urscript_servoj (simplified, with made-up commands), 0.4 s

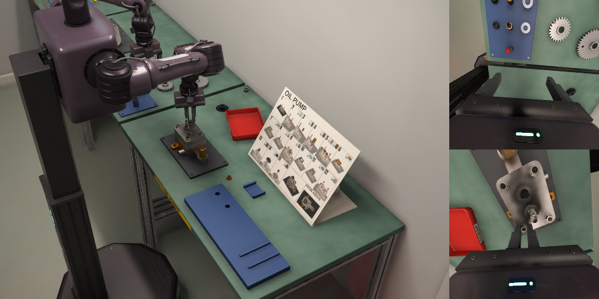R joints 86 -3 -115 80 -65 0 -78, 421 69 84, 0 0 -100, -95 30 0, 12. L joints 103 80 -116 119 -77 -5 39, 371 355 171, 0 0 -100, 100 1 0, 98. Torso joints 895. Base. Camera -247 -1406 1256, 38 68 -63, 87 -49 0
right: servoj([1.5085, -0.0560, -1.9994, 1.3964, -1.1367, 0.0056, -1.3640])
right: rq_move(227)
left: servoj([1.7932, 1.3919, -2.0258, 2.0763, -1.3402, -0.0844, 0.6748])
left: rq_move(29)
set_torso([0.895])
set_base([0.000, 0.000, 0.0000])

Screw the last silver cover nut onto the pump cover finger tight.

right: servoj([1.3821, -0.0129, -1.8346, 1.3584, -1.2733, -0.1354, -0.5292])
right: rq_move(255)
left: servoj([1.7931, 1.3937, -2.0262, 2.0778, -1.3398, -0.0854, 0.6744])
set_base([0.000, 0.000, -0.0003])
